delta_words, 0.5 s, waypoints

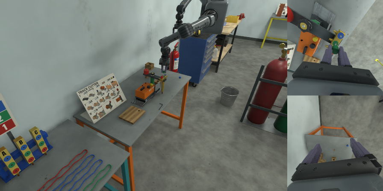R 399 655 2213, 0 100 0, 95 0 -31, 94. L 183 805 1565, -2 100 -1, 97 2 -23, 23. Base. Camera 1079, -1 57 82, 100 1 0

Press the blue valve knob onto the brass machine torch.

R right 0 L down 20 tipaway 0 close 22 B500500500
